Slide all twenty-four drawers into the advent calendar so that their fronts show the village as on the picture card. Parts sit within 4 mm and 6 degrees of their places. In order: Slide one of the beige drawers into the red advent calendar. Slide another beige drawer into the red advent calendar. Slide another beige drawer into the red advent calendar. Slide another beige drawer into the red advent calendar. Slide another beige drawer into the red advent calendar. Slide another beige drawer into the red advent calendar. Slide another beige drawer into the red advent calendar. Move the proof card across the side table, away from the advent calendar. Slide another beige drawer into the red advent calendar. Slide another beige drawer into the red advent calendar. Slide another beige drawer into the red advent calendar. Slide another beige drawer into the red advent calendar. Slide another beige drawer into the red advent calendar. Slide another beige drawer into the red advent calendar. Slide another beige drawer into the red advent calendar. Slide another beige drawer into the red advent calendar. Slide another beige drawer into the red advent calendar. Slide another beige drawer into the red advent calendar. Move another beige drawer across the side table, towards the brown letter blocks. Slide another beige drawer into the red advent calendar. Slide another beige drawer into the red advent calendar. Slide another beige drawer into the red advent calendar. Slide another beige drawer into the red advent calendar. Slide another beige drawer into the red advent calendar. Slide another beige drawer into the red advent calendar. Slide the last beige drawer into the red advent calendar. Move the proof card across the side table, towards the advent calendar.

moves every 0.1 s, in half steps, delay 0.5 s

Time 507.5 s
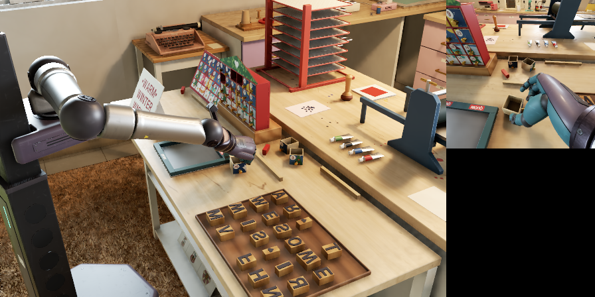C529 R506683565488582556598500521038t515510624i515583625m506543574r490540566l479539560e416612484

hold
hold
hold
Rt500505500i500495500
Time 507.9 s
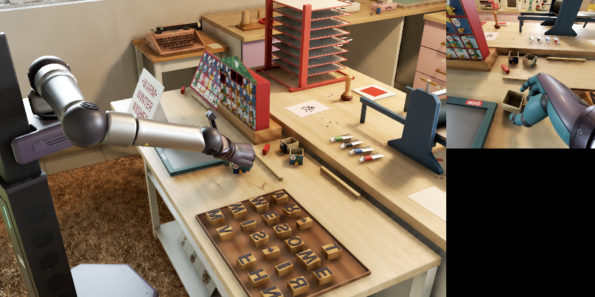C529 R505689565488582556598500522038t515510624i515583625m506543574r490540566l479539560e417616484

hold
Ri500495500
Rt500504500i500495500
Ri500495500
Rt500504500i500495500
